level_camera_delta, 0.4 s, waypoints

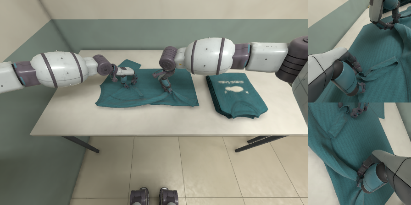R 99 591 483, 39 85 -36, -36 50 79, 0, tips 22 52 150, 31 70 154, 6 67 152. L -168 609 566, 2 100 3, -72 3 -69, 36, tips 22 -30 153, 30 -86 155, 6 -86 155. Base. Head 0 56. Camera 1438, 0 83 56, 100 0 0

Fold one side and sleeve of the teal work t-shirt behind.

R500500500t502516494i499484493m500496498 L503500503500500500487t500494500i500508500m500508500 B500500500 E501500
